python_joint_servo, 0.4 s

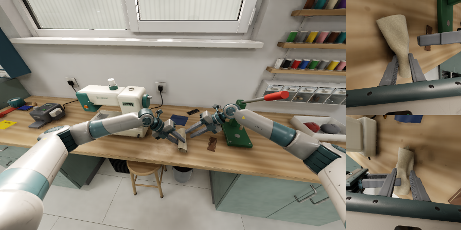R joints 68 36 -71 94 -81 59 -132, 645 -31 73, 3 71 -71, 0 -71 -71, 36. L joints 66 38 -76 108 81 -53 66, 603 19 44, 14 -65 -75, 0 -75 66, 28. Torso joints 628. Base. Camera 143 11 587, 79 9 -61, 11 -99 0
right.servo_j([1.179, 0.635, -1.247, 1.647, -1.410, 1.026, -2.297])
right.gripper.move(0.036)
left.servo_j([1.151, 0.671, -1.328, 1.879, 1.413, -0.931, 1.160])
left.gripper.move(0.028)
torso.move(0.628)
base.move(0.000, 0.000, 0.000)

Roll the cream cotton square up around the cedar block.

right.servo_j([1.179, 0.735, -1.266, 1.778, -1.499, 0.935, -2.206])
right.gripper.move(0.042)
left.servo_j([1.371, 0.444, -1.515, 1.818, 1.282, -1.374, 1.395])
left.gripper.move(0.025)
